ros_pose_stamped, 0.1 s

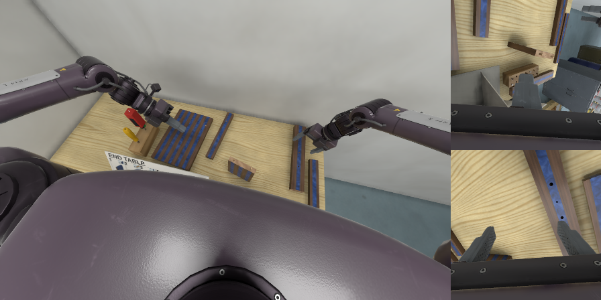R 520 -260 164, 4 29 -96, -31 -91 -28, 92. L 383 257 304, 0 -71 -71, 0 -71 71, 0. Base. Camera 114 16 788, 42 11 -90, 25 -97 0
right_pose: {position: {x: 0.5201, y: -0.2598, z: 0.1636}, orientation: {x: -0.976, y: 0.160, z: 0.006, w: 0.146}}
right_gripper: {position: 0.0921}
left_pose: {position: {x: 0.3833, y: 0.2574, z: 0.3041}, orientation: {x: 0.924, y: 0.002, z: -0.002, w: 0.382}}
left_gripper: {position: 0.0000}
base: {forward: 0.0000, left: 0.0000, turn_left: 0.000}

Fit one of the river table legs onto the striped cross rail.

right_pose: {position: {x: 0.5528, y: -0.2799, z: 0.1512}, orientation: {x: -0.998, y: 0.047, z: 0.003, w: 0.044}}
left_pose: {position: {x: 0.3835, y: 0.2574, z: 0.3035}, orientation: {x: 0.924, y: 0.002, z: -0.002, w: 0.382}}
base: {forward: 0.0001, left: 0.0000, turn_left: 0.000}
